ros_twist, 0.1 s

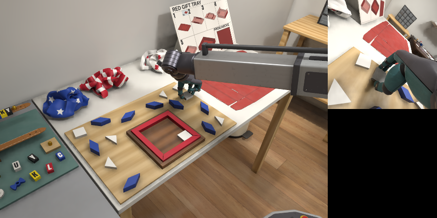R 723 258 825, 1 -2 -100, 18 -98 2, 37, tips 14 18 122, 24 69 124, 6 71 123, -9 32 78, -19 32 70. Base. Camera -9 816 1492, 66 -40 -64, -49 -87 4

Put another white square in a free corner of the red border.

twist: {linear: {x: -0.004, y: 0.008, z: 0.009}, angular: {x: 0.00, y: 0.00, z: 0.00}}
gripper: {position: 0.020}
thumb: {thumb_x: 0.010, thumb_y: 0.040, thumb_z: -0.010}
index: {index_x: 0.001, index_y: -0.015, index_z: 0.001}
middle: {middle_x: 0.000, middle_y: -0.027, middle_z: -0.001}
ring: {ring_x: 0.000, ring_y: 0.000, ring_z: 0.000}
little: {little_x: 0.011, little_y: -0.010, little_z: -0.020}
cmd_vel: {linear: {x: 0.000, y: 0.000}, angular: {z: 0.00}}
